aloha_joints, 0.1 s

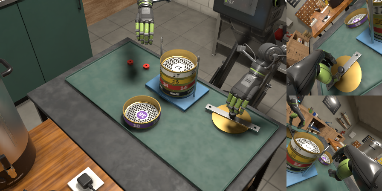R joints 132 48 -147 111 67 3 40, 532 -140 200, 32 32 -89, 60 66 45, 34, tips 15 23 124, 21 71 125, 4 71 125, -13 71 122, -27 74 109. L joints 50 63 -49 117 52 -72 42, 488 281 90, 0 0 -100, -100 8 0, 34, tips 15 -22 124, 21 -71 125, 4 -71 125, -13 -72 122, -27 -74 109. Torso joints 409. Camera 1241 614 899, -47 -54 -70, -73 68 -3
[0.868, 1.108, -0.856, 2.036, 0.905, -1.265, 0.740, 0.35, 0.015, -0.022, 0.124, 0.021, -0.071, 0.125, 0.004, -0.071, 0.125, -0.013, -0.072, 0.122, -0.027, -0.074, 0.109, 2.308, 0.838, -2.559, 1.931, 1.168, 0.060, 0.705, 0.35, 0.015, 0.023, 0.124, 0.021, 0.071, 0.125, 0.004, 0.071, 0.125, -0.013, 0.071, 0.122, -0.027, 0.074, 0.109, 0.409]

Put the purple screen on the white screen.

[0.869, 1.108, -0.856, 2.035, 0.907, -1.266, 0.739, 0.35, 0.015, -0.022, 0.124, 0.021, -0.071, 0.125, 0.004, -0.071, 0.125, -0.013, -0.071, 0.121, -0.027, -0.074, 0.109, 2.278, 0.796, -2.553, 1.860, 0.844, 0.100, 1.036, 0.35, 0.015, 0.022, 0.124, 0.021, 0.071, 0.125, 0.004, 0.071, 0.125, -0.013, 0.071, 0.122, -0.027, 0.075, 0.109, 0.408]
